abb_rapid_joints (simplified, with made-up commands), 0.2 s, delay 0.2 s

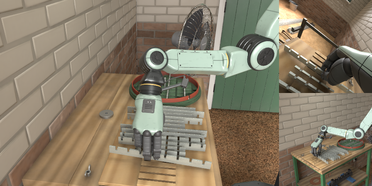R joints -5 24 72 34 -81 -67, 646 166 39, 0 0 -100, 32 95 0, 0, tips 19 49 147, 30 67 149, 7 67 149, -13 51 67. Torso joints 768. Base. Camera 776 733 514, -14 -88 -44, -99 16 -1
MoveAbsJ [-4.7,24.4,72.0,33.7,-81.4,-67.4], v10, fine, tool0;
g_MoveTo 0.0;
Set_thumb [19.4,49.2,147.5];
Set_index [30.2,67.2,149.5];
Set_middle [7.1,66.8,149.0];
Set_ring [-13.3,51.3,67.4];
Set_torso [767.9];
Set_base [0.0,0.0,0.0];

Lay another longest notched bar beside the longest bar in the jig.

MoveAbsJ [-3.7,23.6,78.8,33.4,-86.2,-64.2], v150, fine, tool0;
Set_thumb [22.7,74.3,136.4];
Set_index [28.3,54.5,144.1];
Set_middle [6.7,55.0,143.2];
Set_ring [-13.3,50.5,67.9];
